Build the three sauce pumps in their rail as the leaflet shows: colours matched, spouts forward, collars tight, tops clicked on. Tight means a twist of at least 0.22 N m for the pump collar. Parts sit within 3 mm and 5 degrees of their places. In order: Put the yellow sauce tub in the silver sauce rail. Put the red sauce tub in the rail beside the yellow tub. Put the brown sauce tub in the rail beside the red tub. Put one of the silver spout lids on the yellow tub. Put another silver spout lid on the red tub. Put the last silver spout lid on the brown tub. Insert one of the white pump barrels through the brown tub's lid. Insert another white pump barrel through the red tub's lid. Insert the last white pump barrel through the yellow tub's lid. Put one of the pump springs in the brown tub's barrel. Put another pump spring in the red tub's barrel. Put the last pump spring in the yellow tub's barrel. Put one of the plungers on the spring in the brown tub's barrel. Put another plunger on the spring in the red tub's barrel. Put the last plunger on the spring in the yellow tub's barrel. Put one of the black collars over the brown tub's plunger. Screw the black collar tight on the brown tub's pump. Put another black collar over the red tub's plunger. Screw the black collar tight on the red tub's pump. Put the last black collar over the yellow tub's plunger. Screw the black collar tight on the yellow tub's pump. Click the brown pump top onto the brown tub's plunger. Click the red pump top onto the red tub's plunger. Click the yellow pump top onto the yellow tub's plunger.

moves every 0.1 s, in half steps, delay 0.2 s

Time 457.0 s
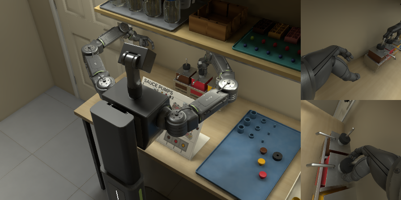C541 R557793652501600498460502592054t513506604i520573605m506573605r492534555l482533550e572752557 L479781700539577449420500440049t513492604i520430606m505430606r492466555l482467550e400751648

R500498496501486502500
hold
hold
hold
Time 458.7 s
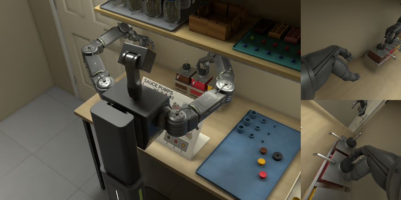C541 R557793652500600500439500579047t513510605i520569606m506569606r492534555l482533550e569756561 L479781700539576448420500440049t513492604i520430606m505430606r492466555l482467550e400751648

Rt500504500
Rt500504500
R499498498500508500500t500501500m500499500
R497498499499540498500t500505499i499496500m500496499r500500499e512484481
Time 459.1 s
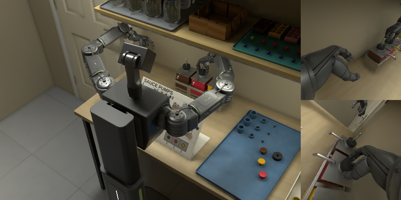C541 R557793652500600500439500579044t513514605i520570606m506570606r492534555l482533550e569756561 L479781700539577449420500440049t513492604i520430606m505430606r492466555l482467550e400751648

R497498499499576498500t501512498i499493500m499493499r500500497l501500498e522468471 Le505498501
R496498498502600499500t501515497i499493499m499493498e522452471
R495496499503608501500m500495499
R495496499503612501500t502516497i499492499m500494499r500500498l501500498
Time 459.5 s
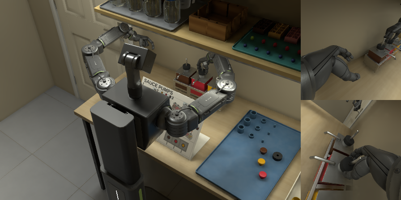C541 R557793652501600499455501589040t512515604i520569606m505568605r492534554l482533549e571754558 L479781700539576448420500440049t513492604i520430606m505430606r492466555l482467550e400752648

R496496500503612501500t503515497r500500498
R497496499502614499500r500500498l500500498
R499496498502606499500r500500498l500500498e459466540
R499496498503574498500
